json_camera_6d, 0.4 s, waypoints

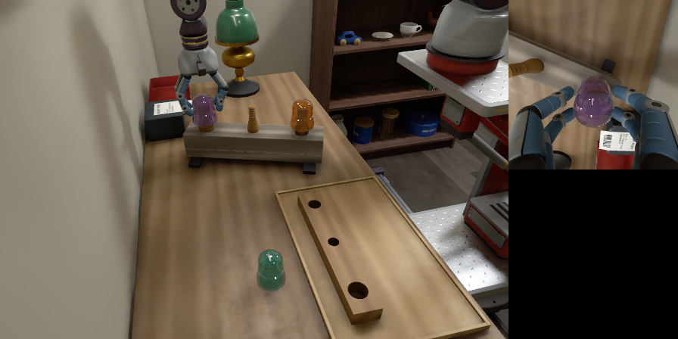R -129 -163 937, 4 81 59, -96 19 -19, 55, tips 18 -35 146, 18 36 146, -18 35 146, -18 -35 146. Base. Camera 566, -5 -81 -59
{"arm": {"position": [-0.129, -0.163, 0.937], "rotation": [0.266, 0.562, -0.783, -0.963, 0.190, -0.191], "gripper": 0.055, "thumb": [0.018, -0.035, 0.146], "index": [0.018, 0.036, 0.146], "middle": [-0.018, 0.035, 0.146], "ring": [-0.018, -0.035, 0.146]}, "base": [0.000, 0.000, 0.000]}

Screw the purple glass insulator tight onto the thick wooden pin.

{"arm": {"position": [-0.128, -0.163, 0.937], "rotation": [0.935, 0.171, -0.311, -0.352, 0.567, -0.745], "gripper": 0.054, "thumb": [0.018, -0.035, 0.146], "index": [0.018, 0.035, 0.146], "middle": [-0.018, 0.036, 0.146], "ring": [-0.018, -0.035, 0.146]}, "base": [0.000, 0.000, 0.000]}
